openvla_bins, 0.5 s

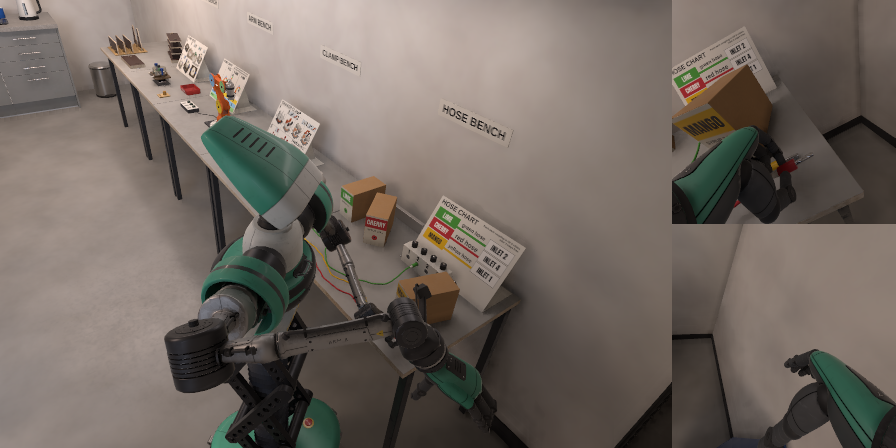R 201 318 780, -6 81 59, 97 19 -17, 96, tips 15 -12 123, 21 106 124, 4 106 125, -13 107 122, -28 104 102. L 221 416 1527, 16 85 49, -80 41 -44, 2, tips 18 -34 106, 18 -57 108, 6 -45 63, -10 -42 56, -22 -41 51. Base. Camera 1259, 6 -81 -59

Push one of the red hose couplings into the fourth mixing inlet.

128 128 128 128 128 128 255 128 128 128 128 128 128 128 128 128 128 128 128 128 128 128 113 73 109 105 65 117 0 128 128 128 128 128 128 128 128 128 128 128 128 128 128 128 128 128 128
